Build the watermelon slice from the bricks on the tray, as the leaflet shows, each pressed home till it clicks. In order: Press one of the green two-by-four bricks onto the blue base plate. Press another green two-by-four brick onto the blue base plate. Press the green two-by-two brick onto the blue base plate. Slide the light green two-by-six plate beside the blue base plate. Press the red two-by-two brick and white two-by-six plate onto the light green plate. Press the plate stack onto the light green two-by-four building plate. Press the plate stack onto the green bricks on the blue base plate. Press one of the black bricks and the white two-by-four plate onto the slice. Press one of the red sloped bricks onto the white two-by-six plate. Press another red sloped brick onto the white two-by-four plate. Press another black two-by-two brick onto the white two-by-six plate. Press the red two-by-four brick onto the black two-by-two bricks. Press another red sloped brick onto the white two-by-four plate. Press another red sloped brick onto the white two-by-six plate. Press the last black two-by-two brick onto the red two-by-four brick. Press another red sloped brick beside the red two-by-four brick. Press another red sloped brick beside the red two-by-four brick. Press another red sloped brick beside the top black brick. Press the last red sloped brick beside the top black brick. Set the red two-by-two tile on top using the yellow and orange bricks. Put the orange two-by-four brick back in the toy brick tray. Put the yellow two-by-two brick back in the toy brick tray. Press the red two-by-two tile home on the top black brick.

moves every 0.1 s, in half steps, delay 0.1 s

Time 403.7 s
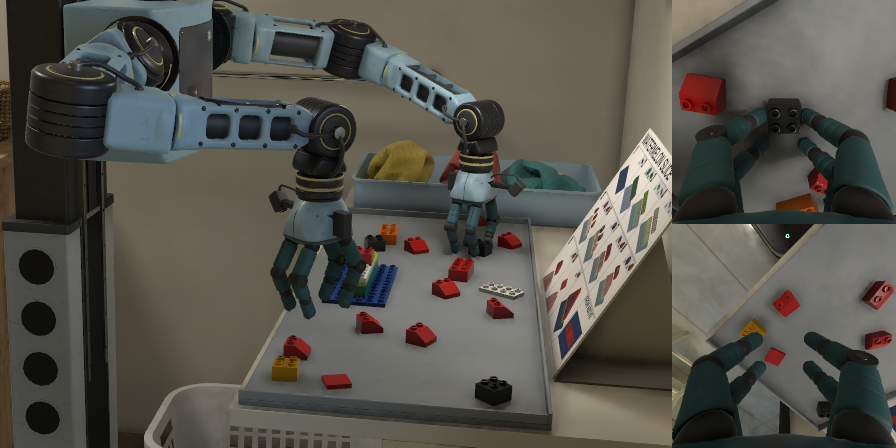C515 R494615588500600500574500568042t518470631i519529631m481530631r481471631e426553555 L559635726499600501447500415030t518523631i519476631m481477631r481523631e502557771

Lt500501500i500499500m500505500r500495500
Lm500505500
Lm500505500r500495500
Lm500505500r500495500
Lm500505500
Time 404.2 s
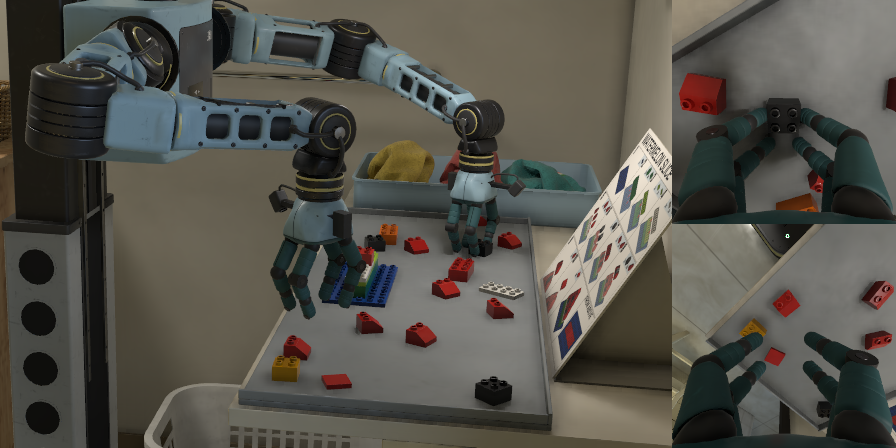C515 R494615588500600500574500568042t518470631i519529631m481530631r481471631e426553555 L559635726499600501447500415030t518522631i519477631m481483631r481517631e502557771

Lm500505500r500495500
Lm500505500r500495500
Lm500505500
Lm500505500r500495500
L498500500m500505500r500495500
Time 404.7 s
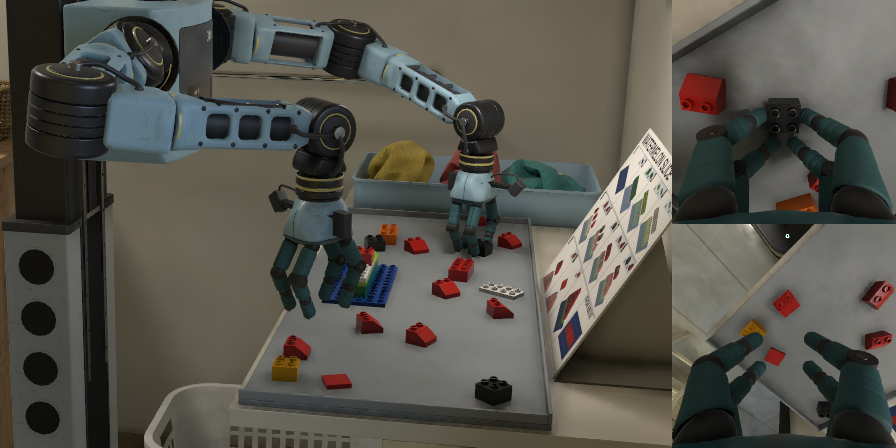C515 R494615588500600500574500568042t518470631i519529631m481530631r481471631e426553555 L559635726499600501447500415030t518522631i519476631m481489631r481511631e502557771

L498496500m500505500r500495500
L498490500m500502500r500497500
L498482502t500492498i500512497m500510495r500490495
L498474502t500495500i500505500m500503500r500497500
L496468503t500499500i500501500m500502500r500498500
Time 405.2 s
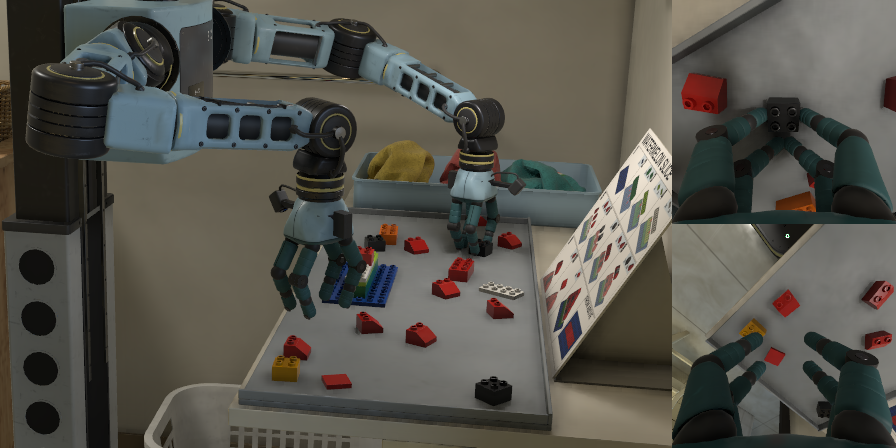C515 R494615588500600500574500568042t518470631i519529631m481530631r481471631e426553555 L559634726499600501447500415028t518521631i519477631m481494631r481506631e502556771

L496466501t500489496i500518494m500517491r500483491
L498464500t500479490i500534483m500531478r500469478
L498470500t500473486i500542475m500538468r500462468
hold
L498492502i500542474
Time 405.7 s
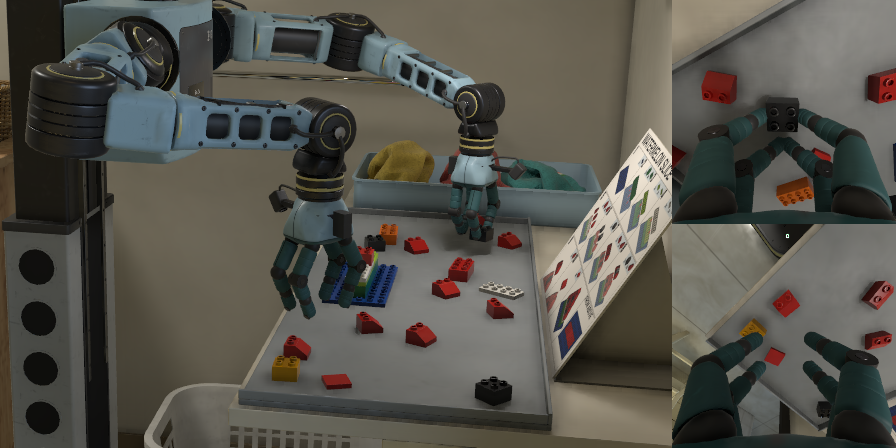C515 R494615588500600500574500568042t518470631i519529631m481530631r481471631e426553555 L559627726499600500447500415024t518518630i519478631m481496630r481504630e502554773

hold
hold
hold
Lt500476490m500522485r500478485
Lm500493499r500507499
hold
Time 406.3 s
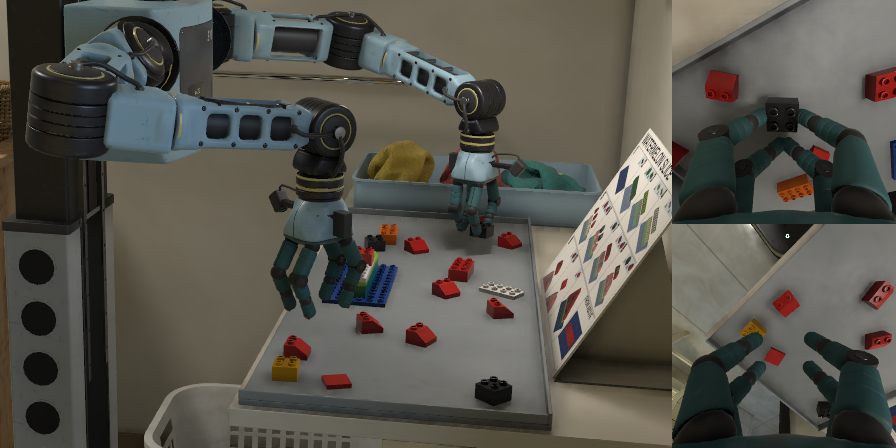C515 R494615588500600500574500568042t518470631i519529631m481530631r481471631e426553555 L559626726499600500447500415024t518518630i519478631m481496630r481504630e502553773

Lm500492500r500508500
Lm500490501r500510501
Lm500489501r500511501
Lm500489501r500511501
Li500541475m500488501r500512501
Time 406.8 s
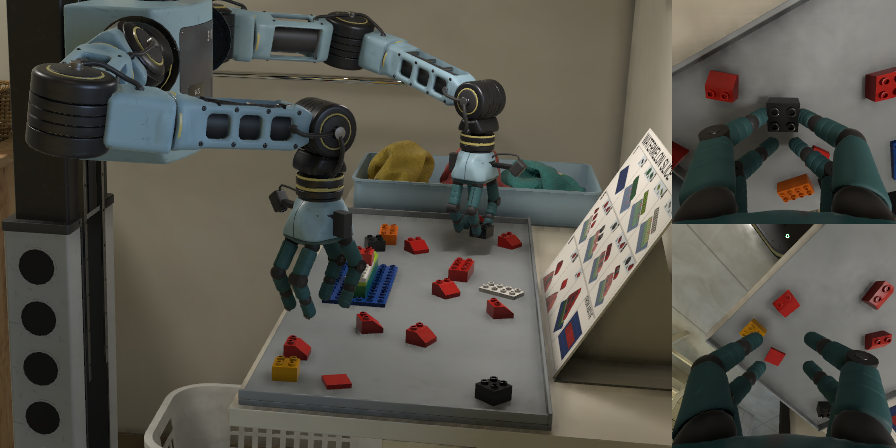C515 R494615588500600500574500568042t518470631i519529631m481530631r481471631e426553555 L559626726499600501447500415024t518519630i519479631m481485630r481515630e502553773

hold
hold
hold
hold
L498492488
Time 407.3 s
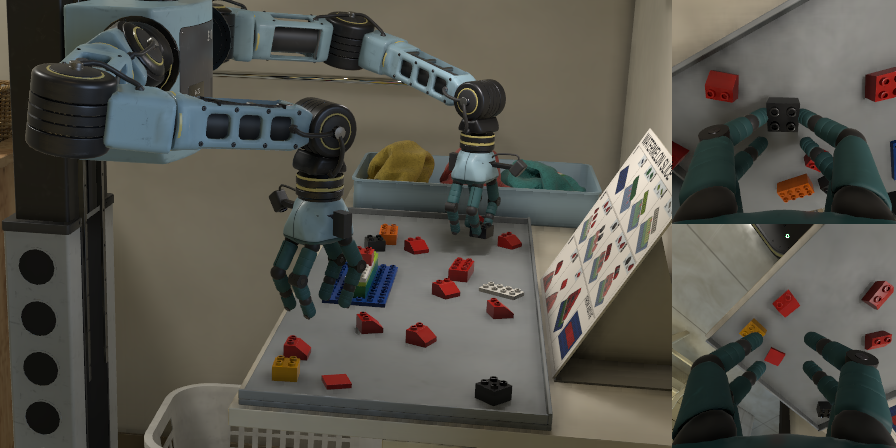C515 R494615588500600500574500568042t518470631i519529631m481530631r481471631e426553555 L559626726499600501447500415024t518519630i519479631m481473631r481527631e502553773

L499484474
L497480450e518488465
L498482428500502500500
L497488414500504500500
L496496408500506500500
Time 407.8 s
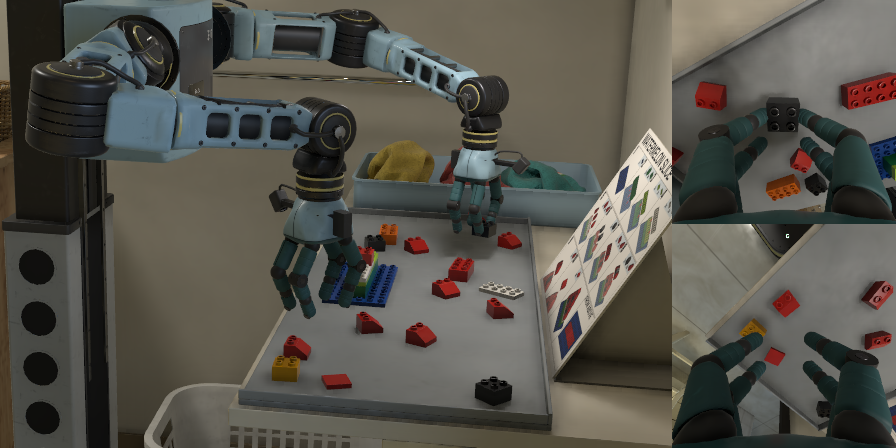C515 R494615588500600500574500568042t518470631i519529631m481530631r481471631e426552555 L559623718498600501446500416024t518519630i519479631m481473631r481527631e504552768

L494498406500508498500
L494500406500508498500
L494500406500508498500
L493500404500508498500
L495500404498508498500
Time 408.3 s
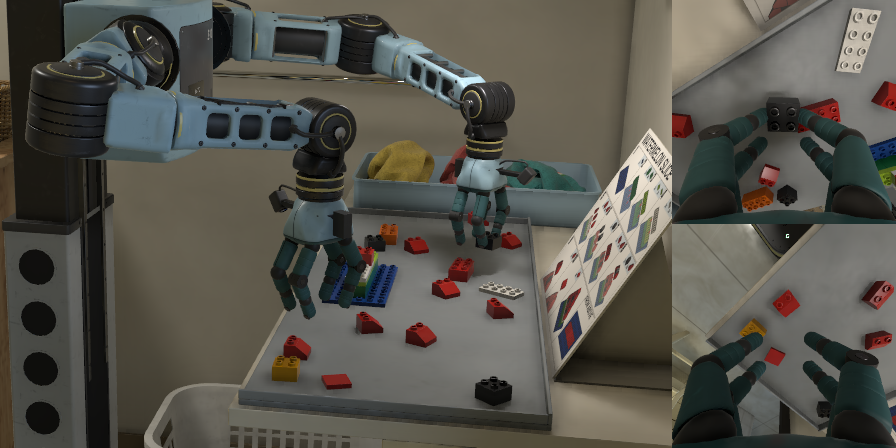C515 R494615588500600500574500568042t518470631i519529631m481530631r481471631e426552555 L559623698499600501442500419024t518519630i519479631m481473631r481527631e508553754

L496504406498508498500
L496512410
L495520418500504498500
L496528438
L497530460500502498500
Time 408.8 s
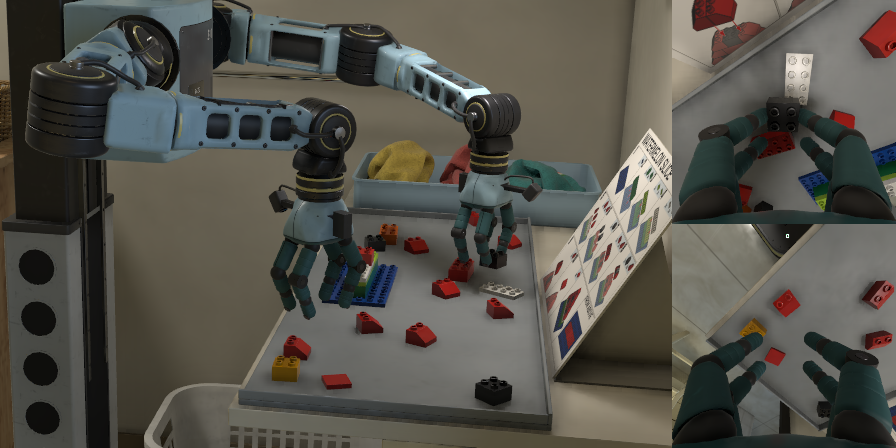C515 R494615588500600500574500568042t518470631i519529631m481530631r481471631e426552555 L559626678499600501438500421024t518519630i519479631m481473631r481527631e509555736

L497522480
hold
hold
hold
hold
L498500502
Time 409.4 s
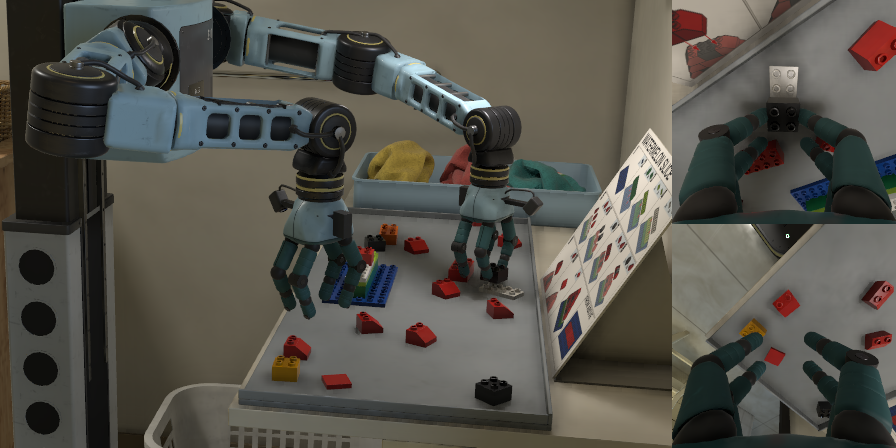C515 R494615588500600500573500568042t518470631i519529631m481530631r481471631e426552555 L558629674499600501438501422024t518519630i519479631m481473631r481527631e508558729

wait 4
L496502503
L496504503502502500500
L497506504
L498506502502502500500
L498506502
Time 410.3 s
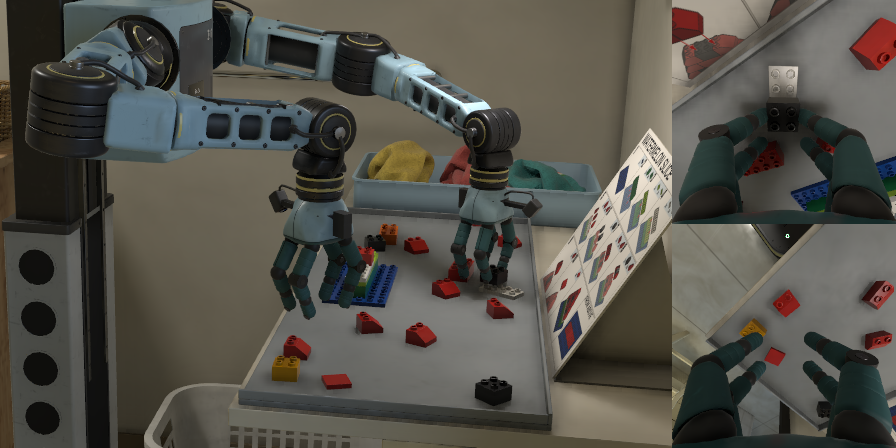C515 R494615588500600500574500568042t518470631i519529631m481530631r481471631e426552555 L558630674500600502437501422024t518519630i519479631m481473631r481527631e508558729

hold
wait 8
L499498504
hold
L499498506
L497498504
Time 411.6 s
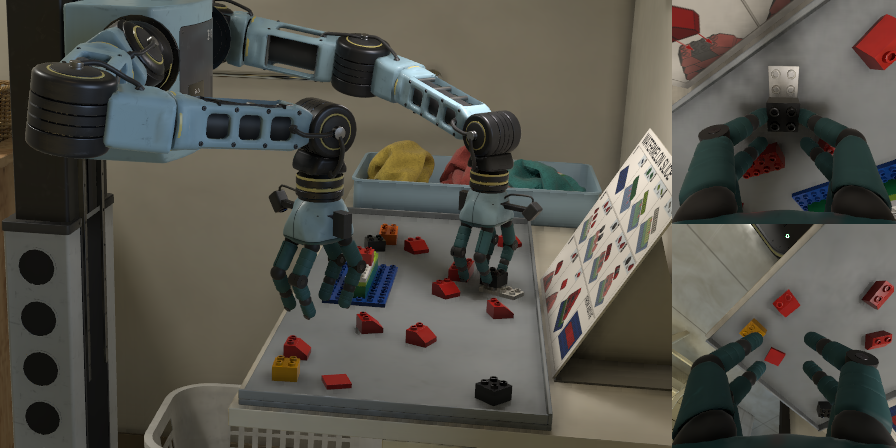C515 R494615588500600500574500568042t518470631i519529631m481530631r481471631e426552555 L558631675500600502437501422024t518519630i519479631m481473631r481527631e508559728

hold
L496500503
L498502502
hold
L498502502
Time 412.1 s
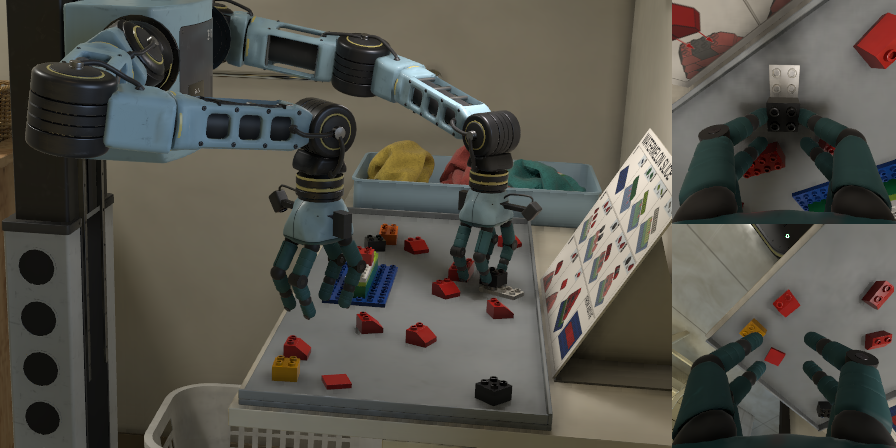C515 R494615588500600500574500568042t518470631i519529631m481530631r481471631e426552555 L558631675500600502437501422024t518519630i519479631m481473631r481527631e508559728

L498502502
L498504502
hold
L496504503
hold
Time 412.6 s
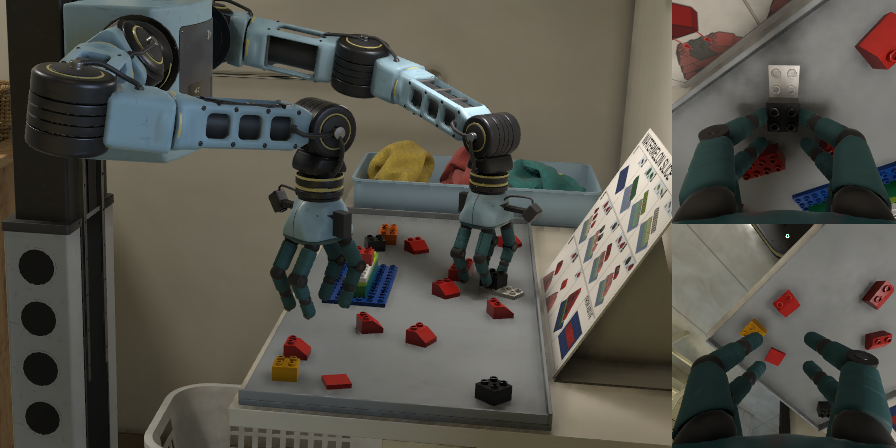C515 R494615588500600500574500568042t518470631i519529631m481530631r481471631e426552555 L558632675500600502437501422024t518519630i519479631m481473631r481527631e508559728

hold
hold
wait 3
L498504502
L498508502
L498510502
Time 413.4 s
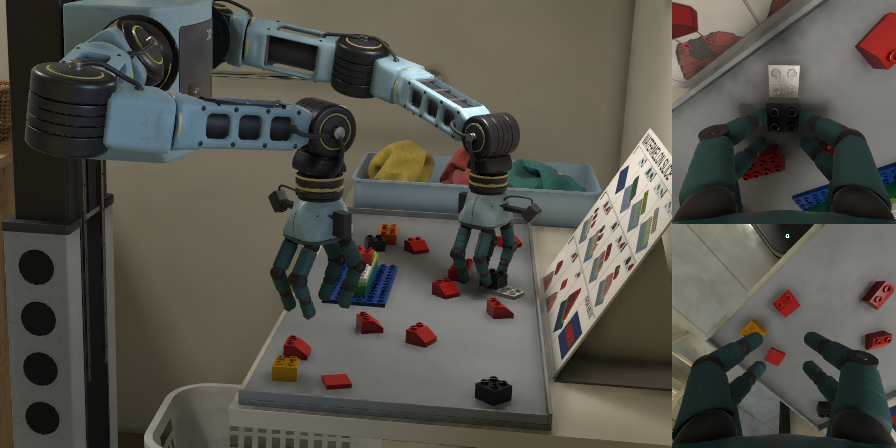C515 R494615588500600500574500568042t518470631i519529631m481530631r481471631e426552555 L558632675500600502437502422024t518519630i519479631m481473631r481527631e508559728

L496512503
L496514503
L498516502
L498516502
L496514503
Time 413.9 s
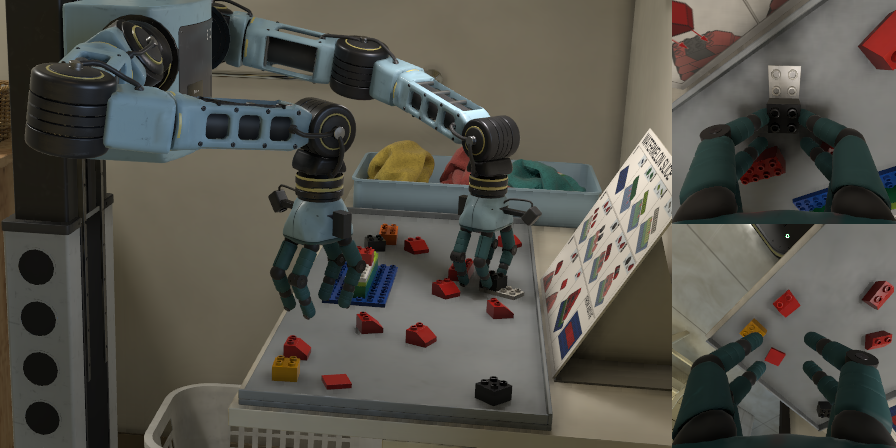C515 R494615588500600500574500568042t518470631i519529631m481530631r481471631e426552555 L559633675500600502437502422020t518518630i519481630m481473631r481527631e508560728

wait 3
L496514503
hold
hold
L496508503
L496502503
L496496503
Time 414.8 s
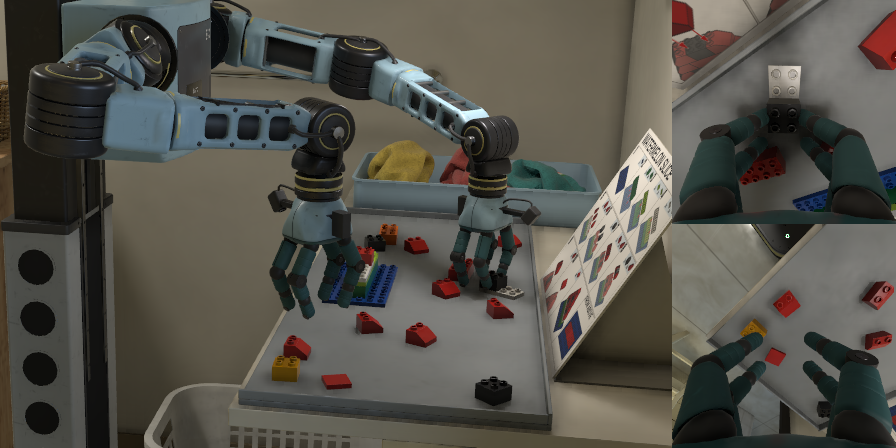C515 R494615588500600500574500568042t518470631i519529631m481530631r481471631e426553555 L558633675501600501437502422020t518518630i519481630m481473631r481527631e508560728

L496490503
L496482503
L496472503
L496466503
L496462503
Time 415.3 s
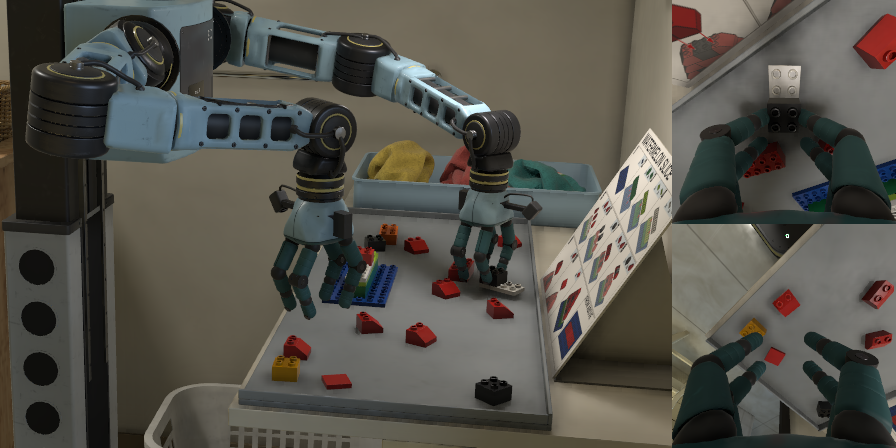C515 R494615588500600500574500568042t518470631i519529631m481530631r481471631e426552555 L558630675500600502437502422020t518518630i519482630m481473631r481527631e508559729

L498464502
L498468502
L498478502
hold
hold
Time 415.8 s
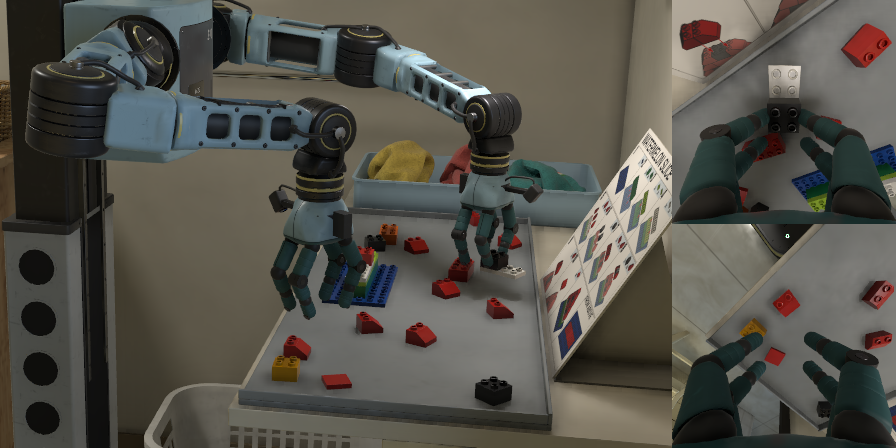C515 R494615588500600500574500568042t518470631i519529631m481530631r481471631e426552555 L558624675500600502437502422020t518518630i519482630m481473631r481527631e509555730

hold
hold
Lm500490500r500510500
hold
hold
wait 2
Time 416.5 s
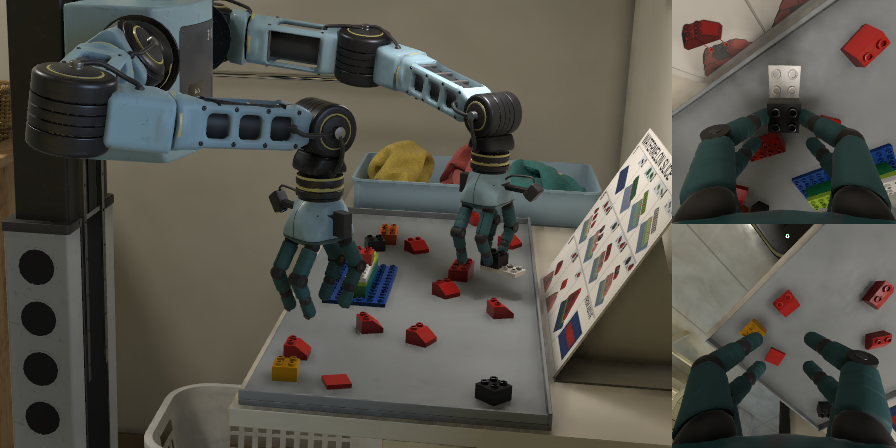C515 R494615588500600500574500568042t518470631i519529631m481530631r481471631e426552555 L558624675500600502437501422020t518518630i519482630m481465631r481535631e509555730

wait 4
L490490503498492500500
L482482504498484500500
L473470506498470500500
L463462507498460502500
L459462507498454502500
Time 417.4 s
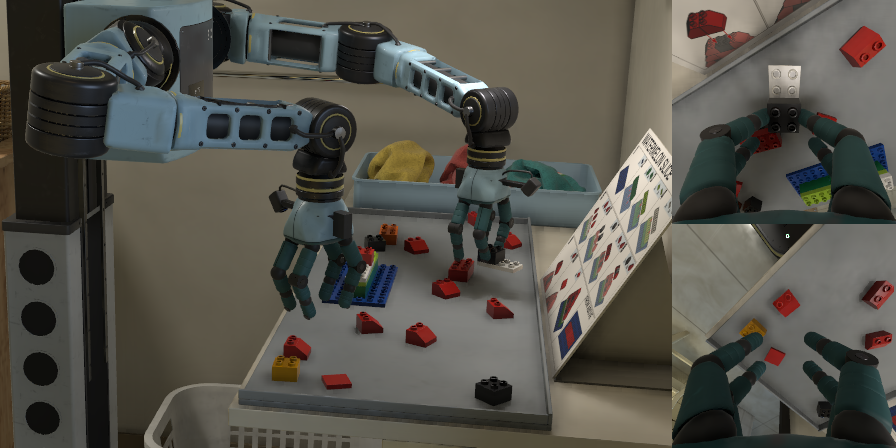C515 R494615588500600500574500568042t518470631i519529631m481530631r481471631e426552555 L556622675500600501443501418020t518518630i519482630m481464631r481536631e509554733

L457468508498452502500
L459478507500450502500
L459486507500450502500
Re502506500 L458492506500450500500e501486520
L458496506500452500500
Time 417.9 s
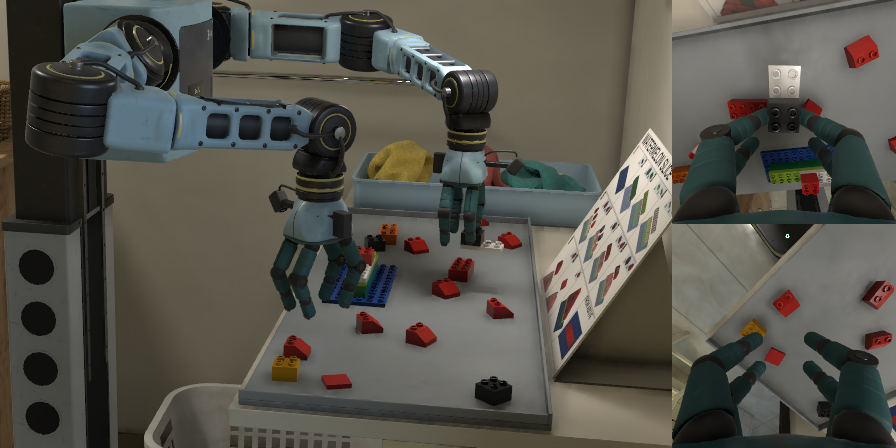C515 R494615588500600500574500568042t518470631i519529631m481530631r481471631e426552555 L548616676499600500475500403020t518518630i519482630m481464631r481536631e510550741

L458498506500450500500
L458496506500450502500
L458496506500450502500
L458496504500450502500
L460496503500452500500
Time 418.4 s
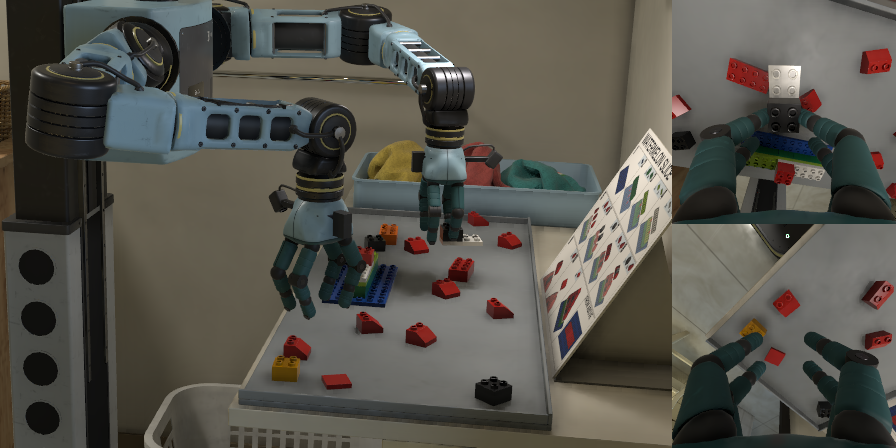C515 R494615588500600500574500568042t518470631i519529631m481530631r481471631e426553555 L539615676499600500511500401020t518518630i519482630m481464631r481536631e510548745

L460496505500450500500
L460496505500450500500
L458496506500450502500
L460498505500452502500
L461498507500452502500
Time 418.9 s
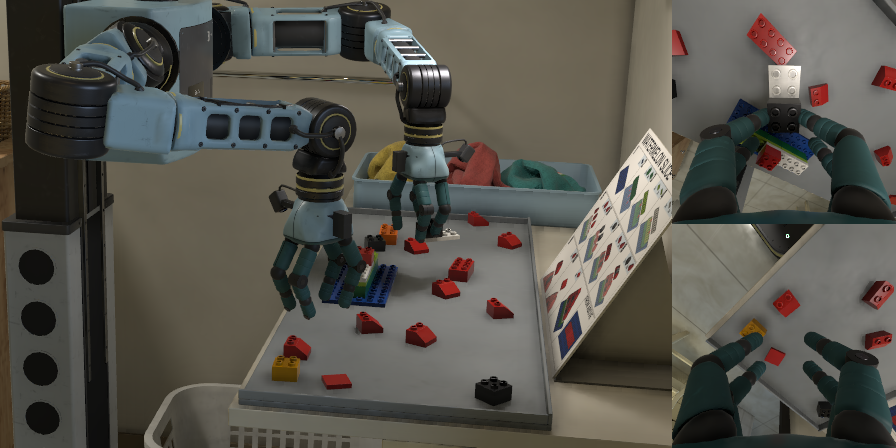C515 R494615588500600500574500568042t518470631i519529631m481530631r481471631e426553555 L531614676499600499546500411020t518518630i519482630m481464631r481536631e509546748

L461498507500450500500
L460496505500450500500
L458496506500450500500e499490506
L458496506500450500500
L460498505500452500500
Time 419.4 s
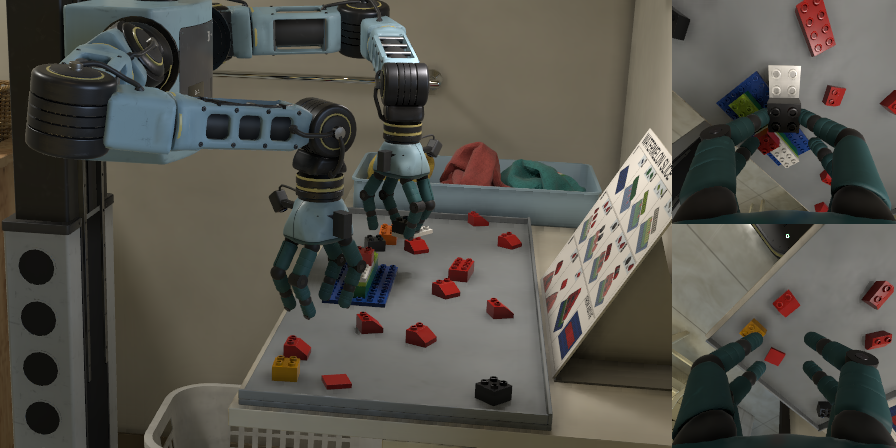C515 R494615588500600500574500568042t518470631i519529631m481530631r481471631e426553555 L523614677500600499574500433020t518518630i519482630m481464631r481536631e509545751

L460498505500452502500
L462502503500450502500
L464506503500450502500
L467518498500450500500
L473528495500454500500
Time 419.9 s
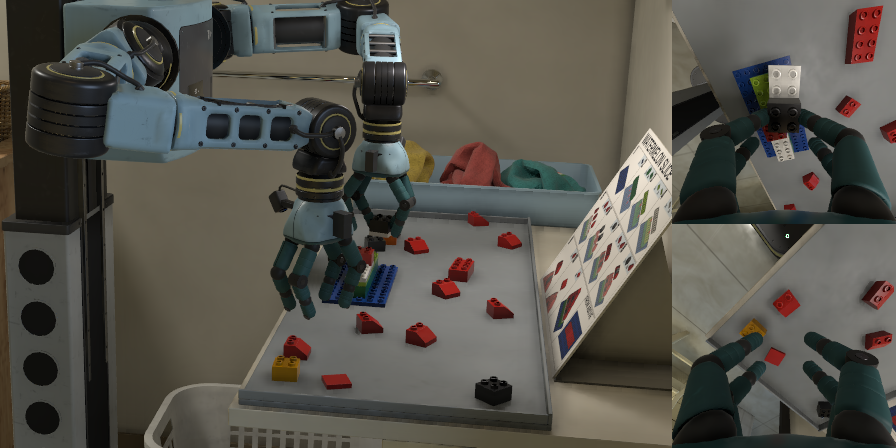C515 R494615588500600500574500568042t518470631i519529631m481530631r481471631e426552555 L515614677500600499593500463020t518518630i519482630m481464631r481536631e509544752

L481536496500466500500
L490536497498480500500
L494528501
hold
L498504502500500500500
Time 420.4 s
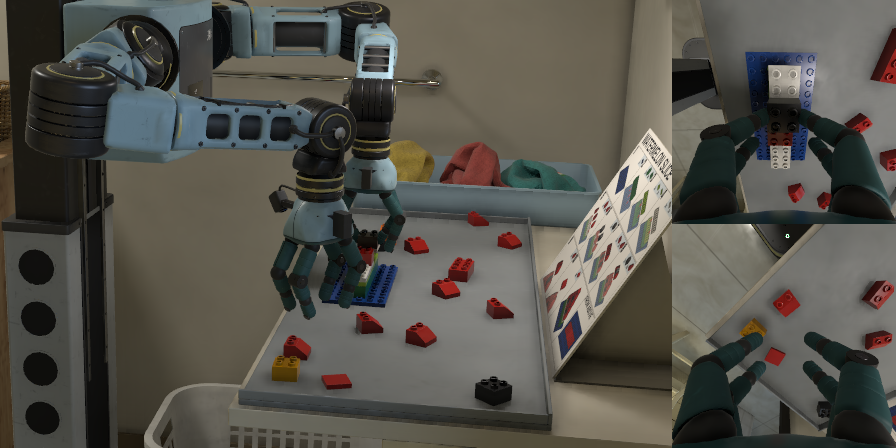C515 R494615588500600500574500568042t518470631i519529631m481530631r481471631e426552555 L512621676500600498599500485020t518518630i519482630m481464631r481536631e509547751

hold
hold
hold
hold
L496500503
L494502503500500498500
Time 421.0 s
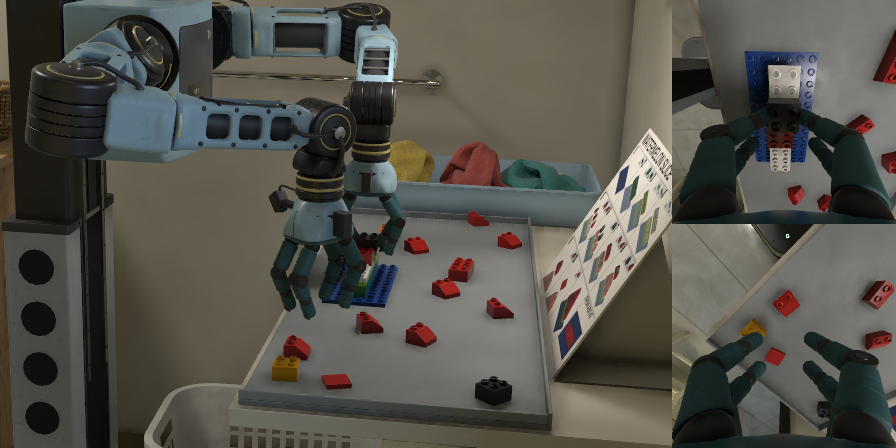C515 R494615588500600500574500568042t518470631i519529631m481530631r481471631e426552555 L512621676500600499599500485020t518518630i519482630m481464631r481536631e509548750

L494506503
L494508501
L494508501
L494508503
L496506503
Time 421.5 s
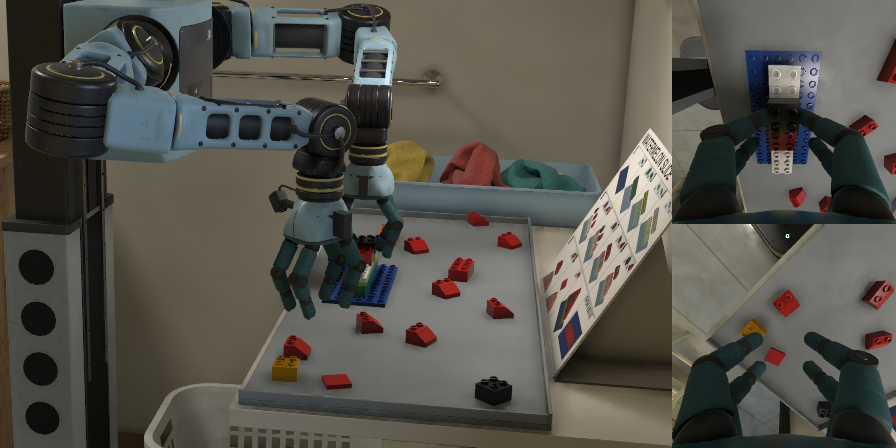C515 R494615588500600500574500568042t518470631i519529631m481530631r481471631e426552555 L511623675501600499599499485020t518518630i519482630m481464631r481536631e509548750

hold
hold
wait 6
L498500502500500498500
hold
hold
